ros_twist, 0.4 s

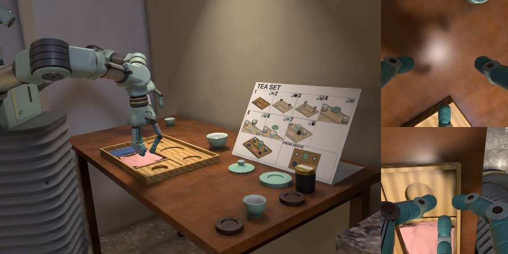R 549 -162 104, 3 0 -100, -100 0 -3, 23, tips 0 -20 146, 17 9 146, -17 10 147. L 521 433 128, 19 11 -98, 82 53 22, 82, tips 0 49 147, 42 -24 147, -42 -24 147. Base. Camera 698 -1246 442, 0 97 -24, 100 -2 -7

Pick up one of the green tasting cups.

right_twist: {linear: {x: 0.000, y: 0.001, z: 0.000}, angular: {x: 0.00, y: 0.00, z: 0.00}}
right_gripper: {position: 0.023}
right_thumb: {thumb_x: 0.000, thumb_y: 0.000, thumb_z: 0.000}
right_index: {index_x: 0.000, index_y: 0.000, index_z: 0.000}
right_middle: {middle_x: 0.000, middle_y: 0.000, middle_z: 0.000}
left_twist: {linear: {x: 0.076, y: 0.170, z: -0.030}, angular: {x: -0.03, y: 0.07, z: 0.00}}
left_gripper: {position: 0.082}
left_thumb: {thumb_x: 0.000, thumb_y: 0.000, thumb_z: 0.000}
left_index: {index_x: 0.000, index_y: 0.000, index_z: 0.000}
left_middle: {middle_x: 0.000, middle_y: 0.000, middle_z: 0.000}
cmd_vel: {linear: {x: 0.000, y: 0.000}, angular: {z: 0.000}}
